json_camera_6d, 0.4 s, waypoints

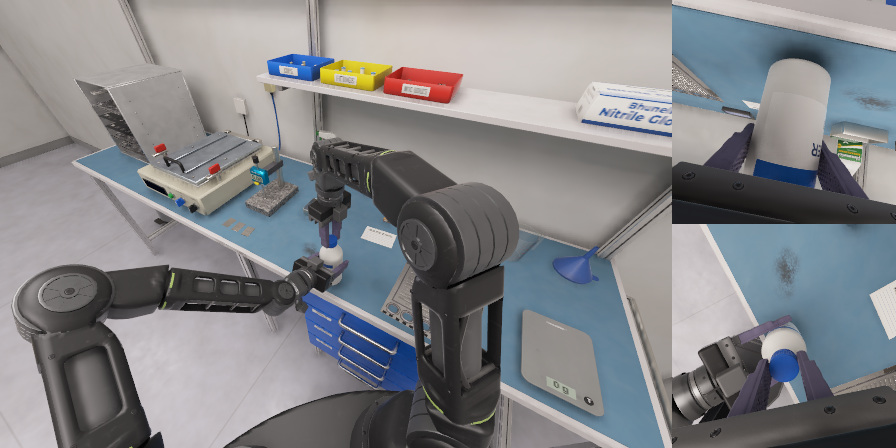R -15 42 707, 0 72 69, 68 -51 53, 35. L -6 113 792, 49 -23 84, -84 -38 39, 71. Camera 1587, 0 -72 -69
{"right": {"position": [-0.015, 0.042, 0.707], "rotation": [-0.736, -0.470, 0.487, 0.677, -0.506, 0.534], "gripper": 0.035}, "left": {"position": [-0.006, 0.113, 0.792], "rotation": [-0.229, 0.897, 0.378, -0.839, -0.379, 0.390], "gripper": 0.071}}

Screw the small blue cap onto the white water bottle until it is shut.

{"right": {"position": [-0.015, 0.043, 0.707], "rotation": [-0.720, -0.479, 0.502, 0.694, -0.500, 0.518], "gripper": 0.045}, "left": {"position": [-0.007, 0.111, 0.793], "rotation": [-0.218, 0.905, 0.366, -0.854, -0.358, 0.377], "gripper": 0.058}}
